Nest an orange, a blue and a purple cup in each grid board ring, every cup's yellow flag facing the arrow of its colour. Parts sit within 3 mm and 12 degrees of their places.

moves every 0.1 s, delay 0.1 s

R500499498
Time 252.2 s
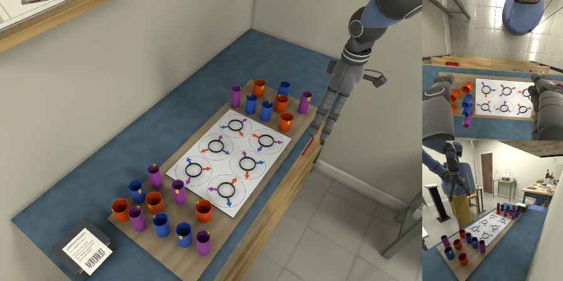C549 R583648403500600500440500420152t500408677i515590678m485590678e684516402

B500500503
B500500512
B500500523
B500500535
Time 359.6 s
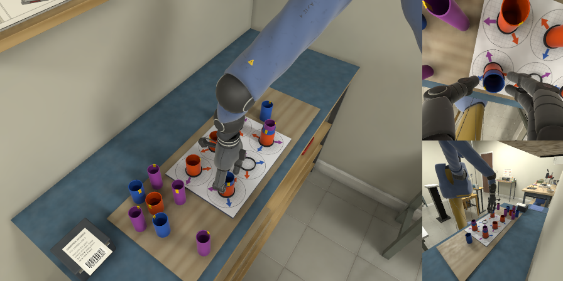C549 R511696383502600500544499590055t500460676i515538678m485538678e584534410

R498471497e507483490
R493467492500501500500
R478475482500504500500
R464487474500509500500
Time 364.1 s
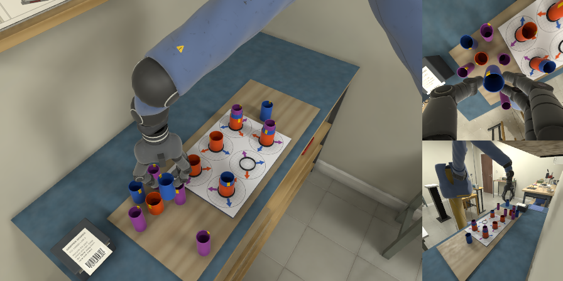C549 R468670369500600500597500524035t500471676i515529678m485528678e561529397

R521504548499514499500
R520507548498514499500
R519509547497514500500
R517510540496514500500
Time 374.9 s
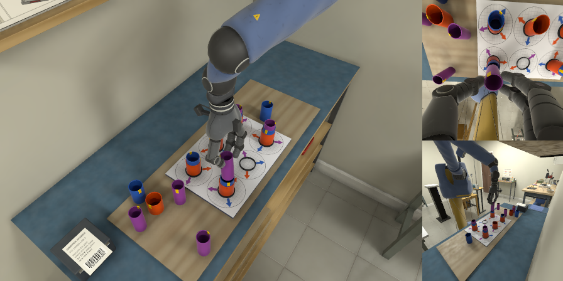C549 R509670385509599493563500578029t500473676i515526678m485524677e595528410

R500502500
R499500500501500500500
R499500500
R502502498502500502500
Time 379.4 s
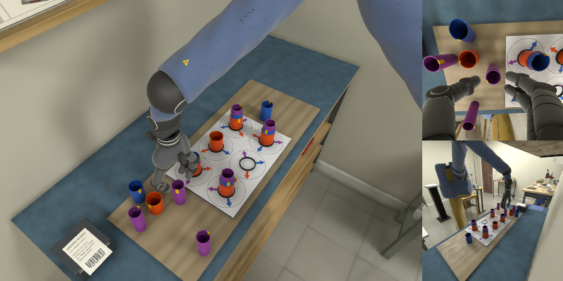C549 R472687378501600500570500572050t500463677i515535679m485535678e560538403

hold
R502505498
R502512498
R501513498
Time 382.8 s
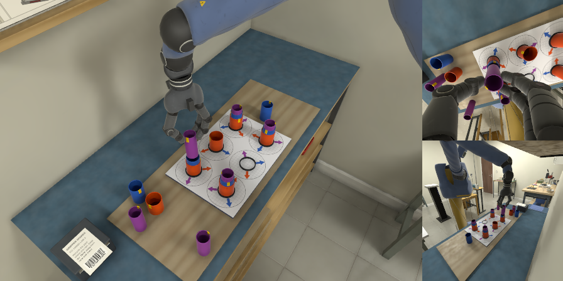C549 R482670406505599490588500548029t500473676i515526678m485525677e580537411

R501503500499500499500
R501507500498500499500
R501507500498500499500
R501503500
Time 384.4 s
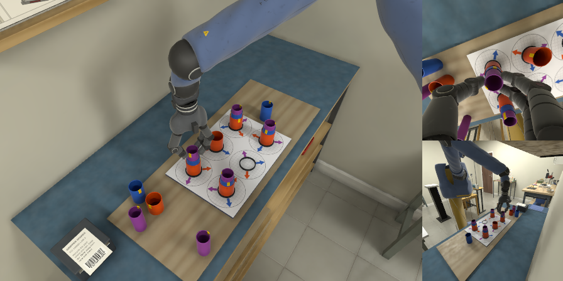C549 R483688405502600497588500548029t500473676i515526678m485525677e577546415

hold
R501499499
hold
R501499500
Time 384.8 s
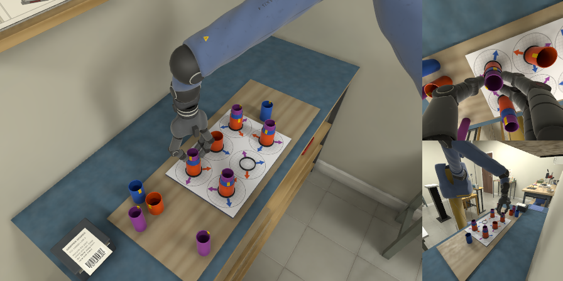C549 R483691405501600497588500548029t500473676i515526678m485525677e577547416

hold
hold
Rt500503499i500496499m500498500
Rt500501500i500499500m500499500
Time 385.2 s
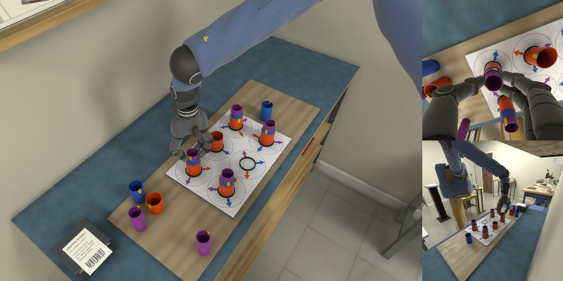C549 R483691405501600497588500548029t500473676i515526678m485525677e577547416

Rt500499500i500501500m500501500
Rt500498500i500503500m500503500
Rt500496500i500504500m500504500
Rt500494500i500507500m500507500
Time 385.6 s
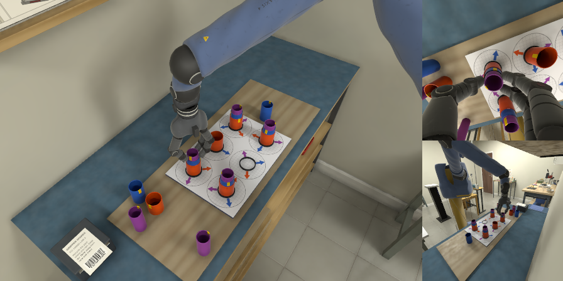C549 R483691405501600497588500548033t500471677i515528678m485527678e577547416

Rt500490500i500510500m500510500
Rm500509500
Rt500494500
hold
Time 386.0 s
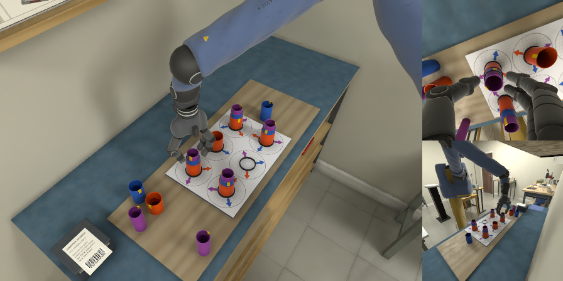C549 R483691405501600497588500548053t500462677i515537678m485537678e577547416

hold
hold
R501491499
R501482498
R498474496
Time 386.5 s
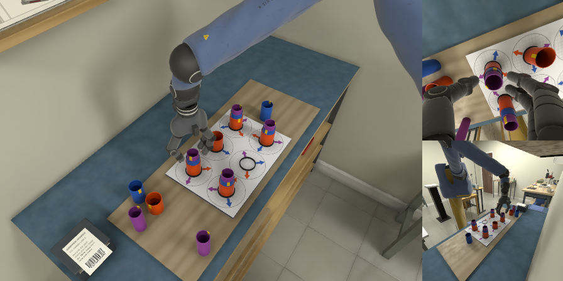C549 R483689405501600497588500548055t500460677i515538678m485538678e577547416

R492470493
R480475487
R469484480
R462495476500501500500
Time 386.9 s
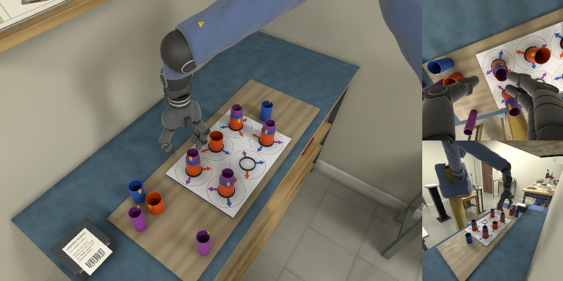C549 R477678401501600498588500548056t500460677i515539678m485538678e575541412

R461503475
R463507475500501500500
R463507475500501501500
R463507476
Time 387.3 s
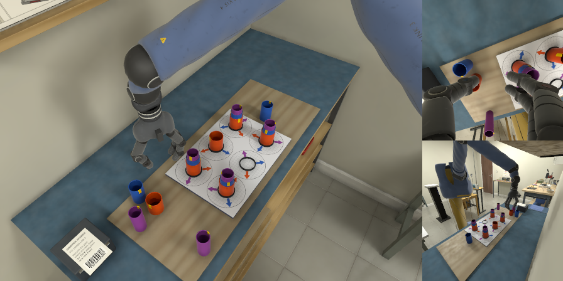C549 R459680391503600498589499546056t500460677i515539678m485538678e557540402

R463508476501501502500
R469508479501502502500
R475508483501502502500
R485508489
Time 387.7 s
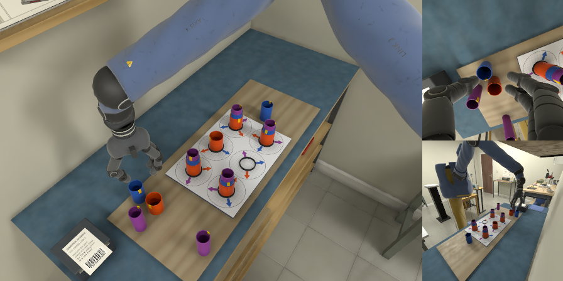C549 R443684382502600499590499544056t500460677i515539678m485538678e541542393

R492507493
R497503497
hold
hold
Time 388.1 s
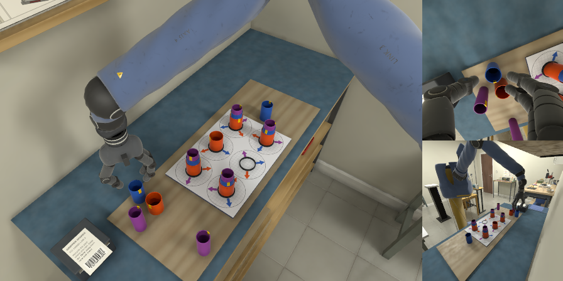C549 R439687380501600500590500544056t500460677i515539678m485538678e535544389

hold
R501505499
R501513499
R501518499501501501500e491517503
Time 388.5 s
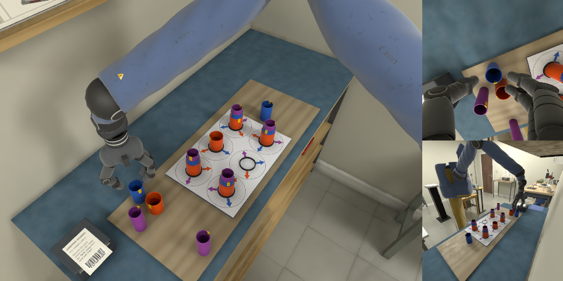C549 R439689380500600500590500544056t500460677i515539678m485538678e535545390

R501520499
R502516499
R501508499
R501502499
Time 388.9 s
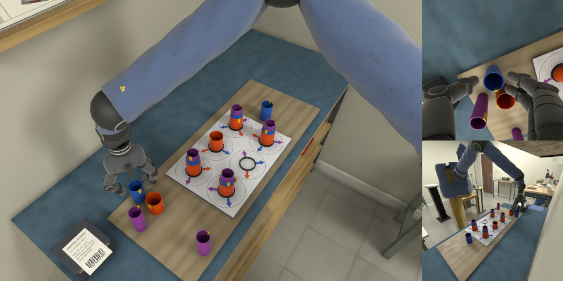C549 R439698380500600500590500543056t500460677i515539678m485538678e533549391

hold
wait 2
R501499499t500504500i500495500m500496500
Rt500512500i500487500m500488500
Rt500512500
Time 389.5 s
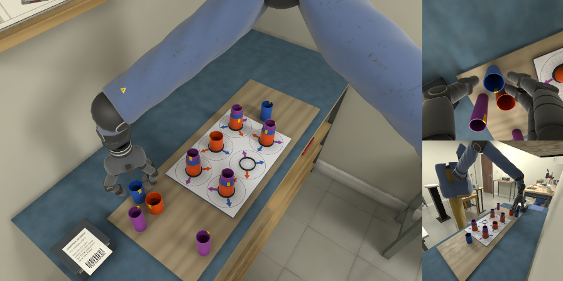C549 R439698380500600500590500543054t500461677i515538678m485538678e532550391

Rt500501500i500498500m500499500
Rt500504499i500497499m500498500
Rt500507498i500494498m500495499
R502496499t500510497i500492498m500492498
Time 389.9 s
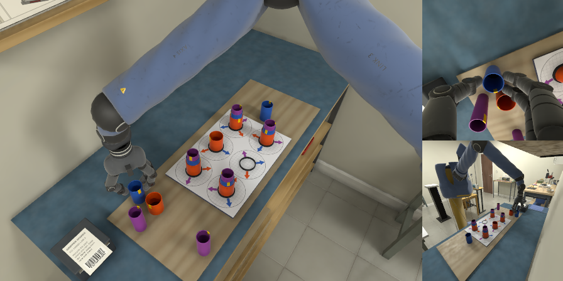C549 R439698380500600500590500543039t500468677i515530678m485531678e532550391

R502489499
R501481499t500509498i500492498
R502471500t500508498
R505462502500499500500
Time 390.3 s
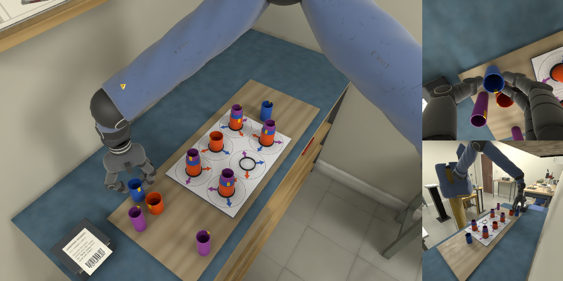C549 R439695380499600500590500543035t500471676i515528678m485529678e534548391

R511456507
R518454514500499499500
R527460522500498499500
R534468528500497499500e534490519
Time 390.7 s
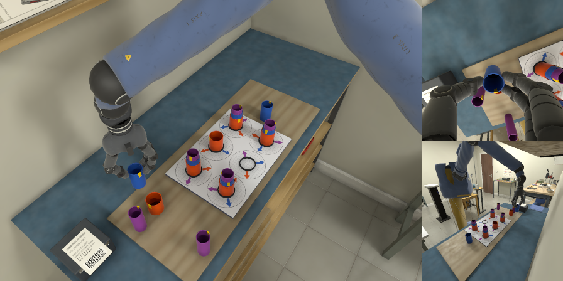C549 R443677384499600500590501544035t500470676i515528678m485528678e544538392

R538478532500497499500
R539486534501497499500
R540492535501498499500
R542495534500498499500
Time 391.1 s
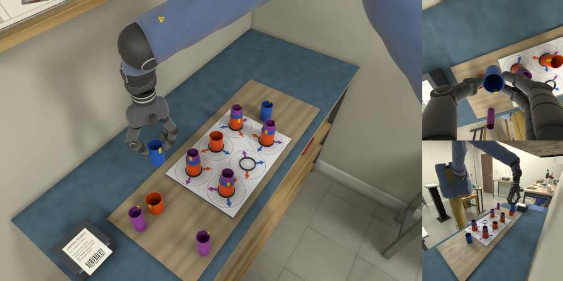C549 R459667397499600500587501548035t500470676i515528678m485528678e562534402

R542499534500497499500
R542501535500497498500
R542502535499497497500
R542504535498497497500
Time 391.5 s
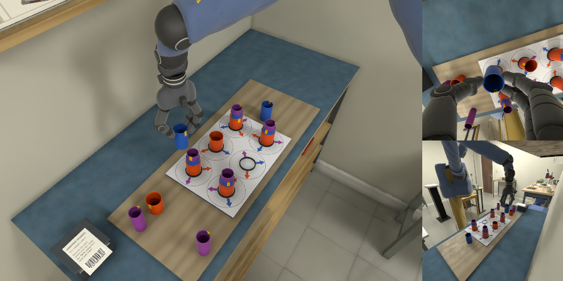C549 R478667412499600499586501552035t500470676i515528678m485528678e580535410

R541505535498498497500
R540507533498498497500
R533512527498497497500
R524516520498497497500
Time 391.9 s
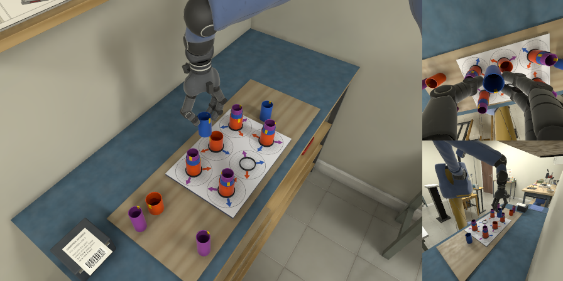C549 R496670426503600495584501555035t500470676i515528678m485528678e594536415

R514517511498498497500
R507514504498498498500
R503507501
hold
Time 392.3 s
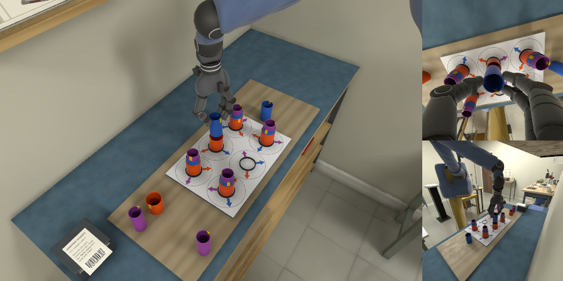C549 R503678432506599491581500558035t500470676i515528678m485528678e595540417

hold
hold
hold
R500499499
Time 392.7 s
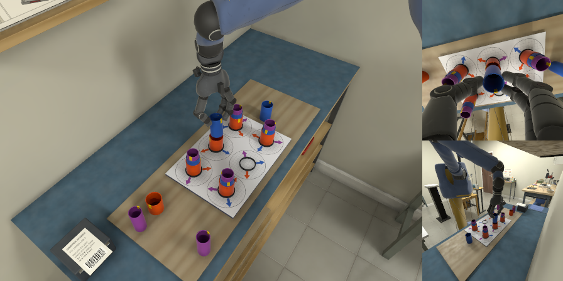C549 R503678432506599491581500558035t500470676i515528678m485528678e595540417

hold
hold
hold
R501503499
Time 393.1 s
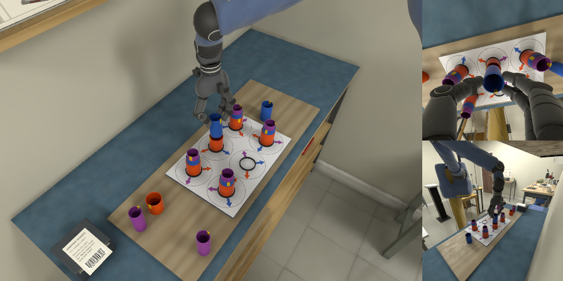C549 R503678432506599491581500558035t500470676i515528678m485528678e594540417

R501508500499500499500
R500508500
R500504500
R499500501
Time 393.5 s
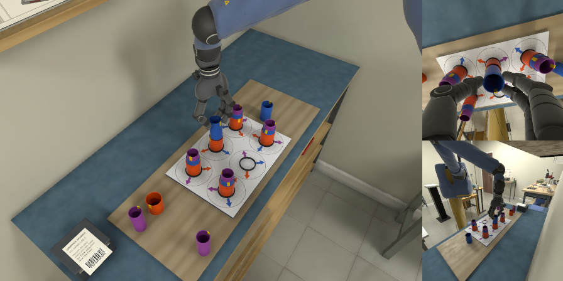C549 R502682432508599490581500558035t500470676i515528678m485528678e592542418

R500499501501500501500
R502501499503500502500
R504504496505500504500
R505508494506500505500
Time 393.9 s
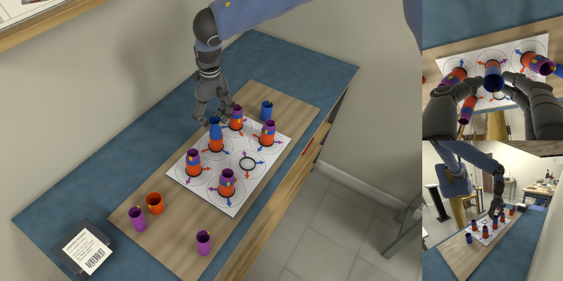C549 R502683433506600493581500558035t500470676i515528678m485528678e593542418

R505513494505500504500
R503520495503500503500
R502525498
R501520499
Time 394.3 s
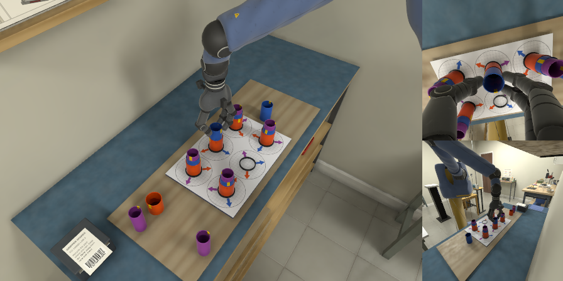C549 R503691431501600499581500558035t500470676i515528678m485528678e596545420

R501511499
R502503498
R502499498
hold
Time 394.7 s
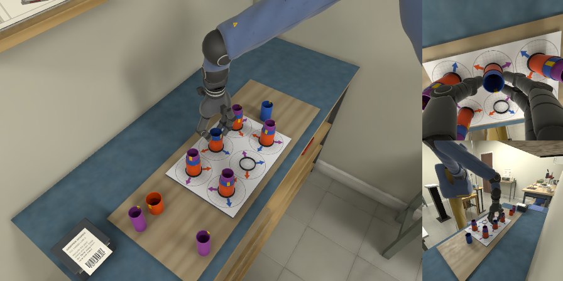C549 R503696431501600499581500558035t500470676i515528678m485528678e595549422

hold
R501499500t500506498i500494498m500496499
Rt500502500i500498500m500499500
Rt500499500i500501500m500501500
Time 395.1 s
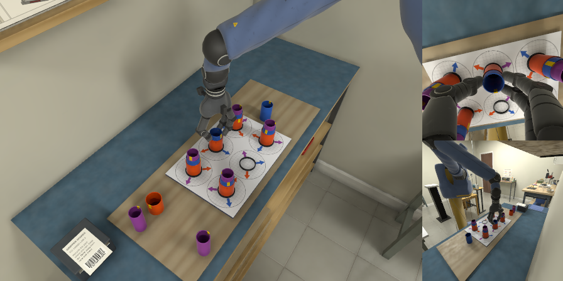C549 R503696431501600499581500558035t500470676i515528678m485528678e595549422

Rt500498500i500502500m500502500
Rt500497500i500504500m500504500
Rt500496500i500505500m500505500
Rt500492500i500508500m500508500
hold
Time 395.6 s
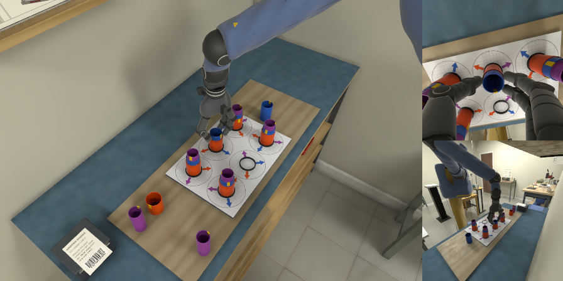C549 R503696431501600499581500558043t500467677i515532678m485532678e595549422

hold
hold
hold
hold
R501490499
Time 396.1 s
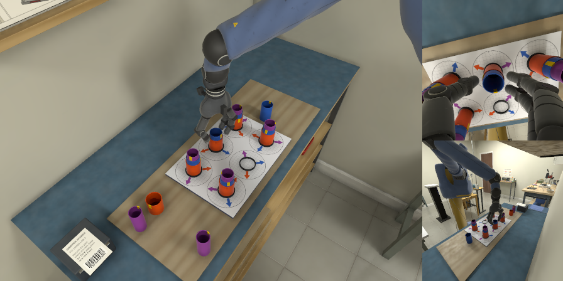C549 R503696431501600499581500558055t500460677i515538678m485538678e595549422

R501480498
R499470495
R494466490
R483473476500502500500
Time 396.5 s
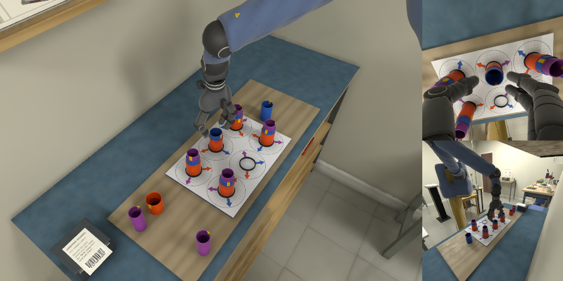C549 R502687430500600499581500558056t500460677i515538678m485538678e597544420

R474485463500505499500
R469495457500507499500
R469500456500508500500
R469500456500508500500
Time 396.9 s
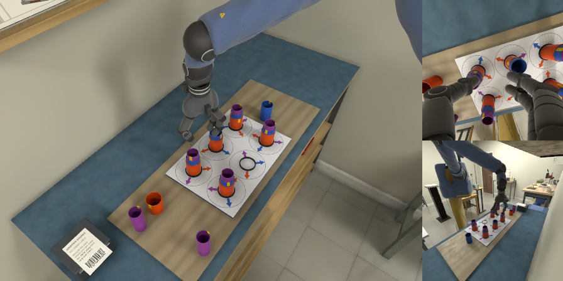C549 R490682415501600499586499552056t500460677i515538678m485538678e589543417

R469499456500508501500
R469499455500508501500
R469500455499508501500
R468500455499508501500
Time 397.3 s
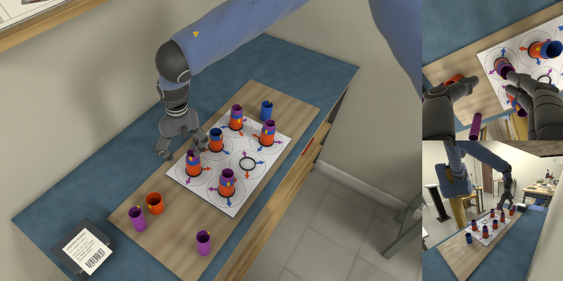C549 R475682396502600500591498541056t500460677i515538678m485538678e572544413

R469500456499508501500
R469500455499508501500
R469500456500508501500
R468499456500508501500
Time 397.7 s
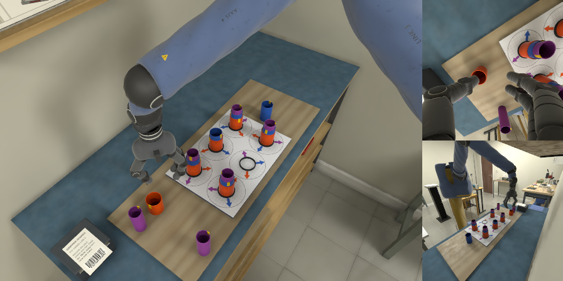C549 R460683377502600500596498529056t500460677i515538678m485538678e554543403

R470500457500508502500
R474501463500508502500
R480501470499508501500
R486503479499507501500
